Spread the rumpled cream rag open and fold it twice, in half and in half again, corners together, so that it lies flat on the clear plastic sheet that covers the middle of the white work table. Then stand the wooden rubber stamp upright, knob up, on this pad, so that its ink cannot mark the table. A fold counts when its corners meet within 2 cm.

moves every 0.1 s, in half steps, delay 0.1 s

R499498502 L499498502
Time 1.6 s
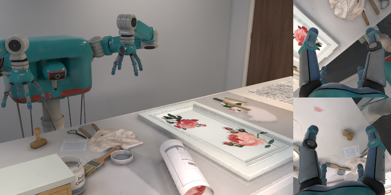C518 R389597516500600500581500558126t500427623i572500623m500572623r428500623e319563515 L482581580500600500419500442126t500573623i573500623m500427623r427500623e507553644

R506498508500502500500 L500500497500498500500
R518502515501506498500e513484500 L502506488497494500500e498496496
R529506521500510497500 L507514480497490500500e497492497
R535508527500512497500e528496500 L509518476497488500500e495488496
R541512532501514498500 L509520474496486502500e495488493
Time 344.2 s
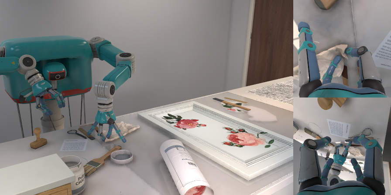C518 R409613539554582480552486584070t500458623i541500623m500542623r458500623e317564515 L461644536499600498460498408014t500514621i587500616m500487620r414500617e478578607

L501496506t500496499i501500499m500505499r498500499
Lt500497499i501500499
L500496503t500498499i501500499m500503499r501500501
L500496503t500498499m500503499
L499498504t500505503i514500489m500493504r490500492
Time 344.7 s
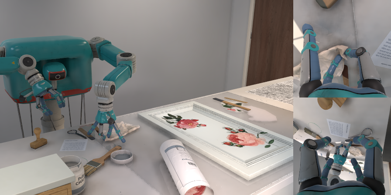C518 R409612539554582480552486584070t500458623i541500623m500542623r458500623e317564515 L462644537499600498460498408006t500511620i582500619m500491619r414500617e479578608

Li516500487r489500491
L500496503i513500490
Li509500492m500494503r497500497
Lt500502501m500494502r497500497
Lt500497501i503500497m500500502
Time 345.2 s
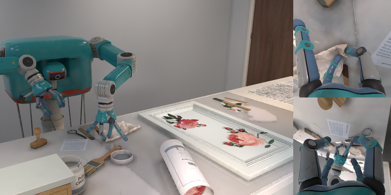C518 R409613539554582480552486584070t500458623i541500623m500542623r458500623e317564515 L462644537499600498460498408013t500515623i594500611m500488622r407500611e479578608

Lt500497499i502500498m500502500r497500498
L499500504t500494497i499500500m500508497r500500499
L501500506t500493497i497500503m500509496r504500503
Lt500495498i495500504r505500504
L500496503i496500503r505500504
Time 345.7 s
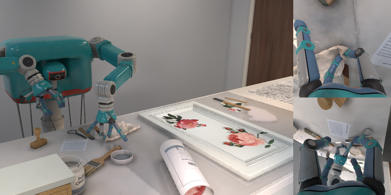C518 R409613539554582480552486584070t500458623i541500623m500542623r458500623e317564515 L462644538499600498460498408001t500508621i590500614m500494620r408500612e480578608

L499496504t500497499i496500503r505500504
Li497500502r506500504
L500496503i497500502r506500504
Lm500504498r506500503
Li498500501r505500503
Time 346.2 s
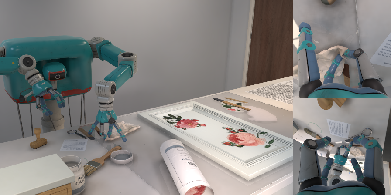C518 R409613539554582480552486584070t500458623i541500623m500542623r458500623e317564515 L462644538499600498460498408000t500508621i585500617m500494620r416500618e480578609

Lt500498499m500503499r504500502
Lr504500502
Lt500497498i498500501m500504498
Li497500502m500505498r503500501
L500498503i497500502
Li497500501r502500501
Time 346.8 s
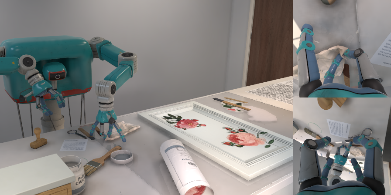C518 R409613539554582480552486584070t500458623i541500623m500542623r458500623e317564515 L462644538499600498460498408000t500508621i582500619m500495620r423500621e480578609

L502498504i499500500
L501498506i499500500
Li497500501
Li496500502
hold
hold
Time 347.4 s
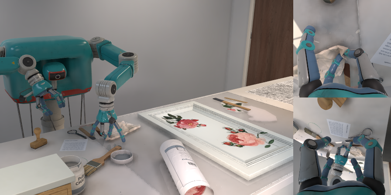C518 R409613539554582480552486584070t500458623i541500623m500542623r458500623e317564515 L462644539499600498460498408000t500508621i577500621m500495620r424500621e481578609

L499496502
L499492502
L499490502499500502500
L500488503r501500500
L500486503
L500482503
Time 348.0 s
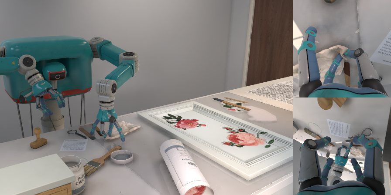C518 R409613539554582480552486584070t500458623i541500623m500542623r458500623e317564515 L462643539498600498460497408000t500508621i576500622m500495620r425500622e482577610

L499482504497500500500
L501482506
L502480510496500502500
L504478511495500503500
L503476513493500502500
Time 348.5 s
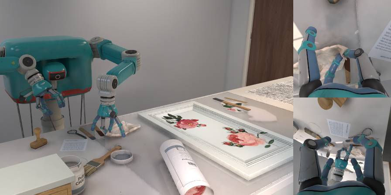C518 R409612539554582480552486584070t500458623i541500623m500542623r458500623e317564515 L463638541498600495460494409000t500508621i576500622m500495620r425500622e485575612

L504472514493500502500
L507470516495500503500
L507472519493500505500
L507476519492500504500
L507478519493500502500
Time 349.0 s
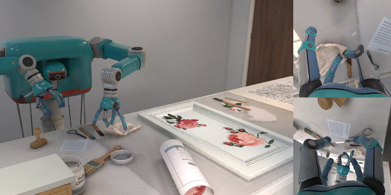C518 R409613539554582480552486584070t500458623i541500623m500542623r458500623e317564515 L465632544494599488460487409000t500508621i576500622m500495620r425500622e492572618

L505480519495500503500
L505482519495500503500
L507484519495500503500
L507484519493500502500
L506484521493500502500
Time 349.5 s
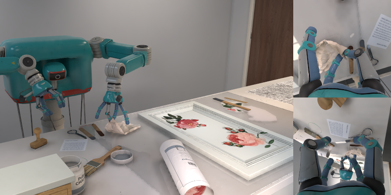C518 R409613539554582480552486584070t500458623i541500623m500542623r458500623e317564515 L467628549492598482461481410000t500508621i576500622m500495620r425500622e498571625

L506486521495500503500
L507488519495500503500
L506488518495500503500
L506488518496500502500
L506490518496500502500
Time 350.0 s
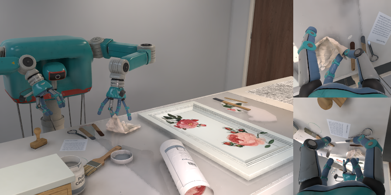C518 R409613539554582480552486584070t500458623i541500623m500542623r458500623e317564515 L469625554489597477461475411000t500508621i576500622m500495620r425500622e503570632

L506490515
L504492511497500500500
L502494507
L500496503
hold
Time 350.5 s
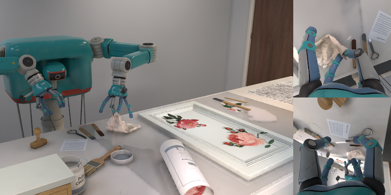C518 R409613539554582480552486584070t500458623i541500623m500542623r458500623e317564515 L470624557489596475462472412000t500508621i576500622m500495620r425500622e505569637

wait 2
L501494506499500502500
L502494510
L505494512496500502500
L504494514494500501500
L504496517496500502500
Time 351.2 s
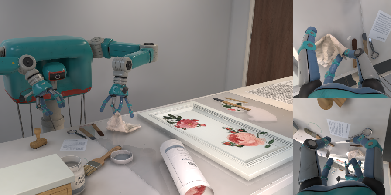C518 R409613539554582480552486584070t500458623i541500623m500542623r458500623e317564515 L471623558488596473462471412000t500508621i576500622m500495620r425500622e506569639

L506496518495500503500
L506496518495500503500
L507496519493500502500
L507496519493500502500
L506498518495500503500
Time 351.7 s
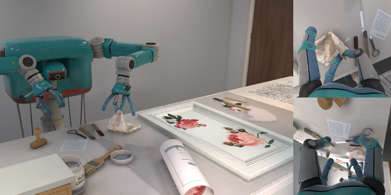C518 R409613539554582480552486584070t500458623i541500623m500542623r458500623e317564515 L473623562486594468463465414000t500508621i576500622m500495620r425500622e509570646

L506498518493500505500
L507500519492500504500
L509502518492500504500
L507504516492500504500
L506506515492500504500
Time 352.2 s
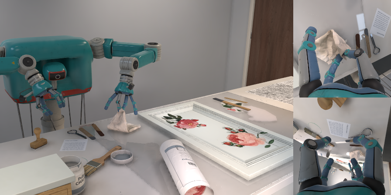C518 R409612539554582480552486584070t500458623i541500623m500542623r458500623e317564515 L475624567482591462464458417000t500508621i576500622m500495620r425500622e511571655

L506506515493500502500
L504506514493500502500
L505508512495500503500
L502506510495500503500
L501504508496500502500
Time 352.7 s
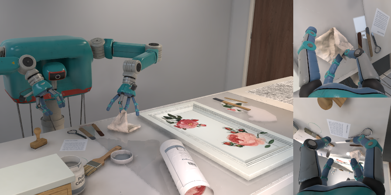C518 R409612539554582480552486584070t500458623i541500623m500542623r458500623e317564515 L477627570480588456465452420000t500508621i576500622m500495620r425500622e513573662

hold
L499498502
hold
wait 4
L501498506497500500500
L502500507e501496511
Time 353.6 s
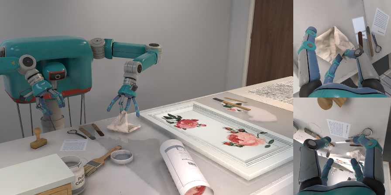C518 R409613539554582480552486584070t500458623i541500623m500542623r458500623e317564515 L477628571479587454466450420000t500508621i576500622m500495620r425500622e513574663

L502500510496500502500
L503502513495500503500
L504504514495500503500
L503504513493500502500
L503506513493500502500
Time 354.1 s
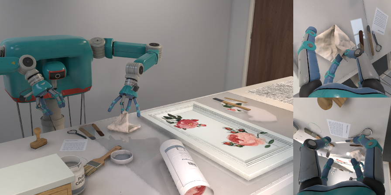C518 R409613539554582480552486584070t500458623i541500623m500542623r458500623e317564515 L478629574477584451467446423000t500508621i576500622m500495620r425500622e513574668

L504506514493500502500
L503506513492500504500
L503508513492500504500
L504508511493500502500
L504508511495500503500
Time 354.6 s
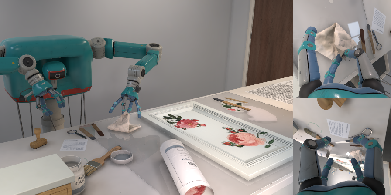C518 R409613539554582480552486584070t500458623i541500623m500542623r458500623e317564515 L479632577475580445468440427000t500508621i576500622m500495620r425500622e513576674

L502508510495500503500
L502508510493500502500
L500508510493500502500
L501508508495500503500
L502508507496500502500
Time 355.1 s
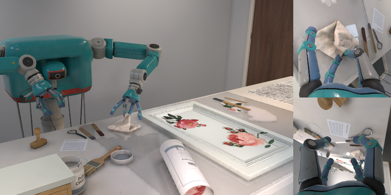C518 R409612539554582480552486584070t500458623i541500623m500542623r458500623e317564515 L480635579473576440470435430000t500508621i576500622m500495620r425500622e513577679

L501506506496500502500
L499506504496500502500
L501504506
L500500503
hold
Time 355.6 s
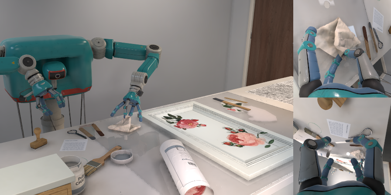C518 R409613539554582480552486584070t500458623i541500623m500542623r458500623e317564515 L480638580472573438471432433000t500508621i576500622m500495620r425500622e512579681

hold
hold
hold
hold
hold
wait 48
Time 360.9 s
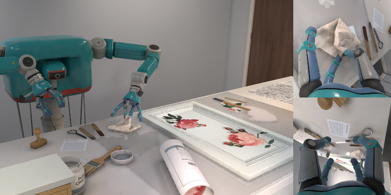C518 R409613539554582480552486584070t500458623i541500623m500542623r458500623e317564515 L480638580472573438471432433000t500508621i576500622m500495620r425500622e512579681

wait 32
Lt500497499i501500499m500503498r499500500
Lt500501500i508500496m500497500r492500496
L500496500t500508501i515500491m500489502r487500493
Lt500511502i519500488m500486503r484500491
Lr487500491
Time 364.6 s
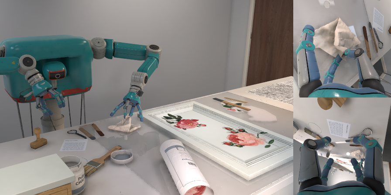C518 R409613539554582480552486584070t500458623i541500623m500542623r458500623e317564515 L480638580472573438471432433004t500510622i582500619m500492621r418500619e512579681

Lt500505501r490500493
hold
hold
hold
hold
L499494502r498500498
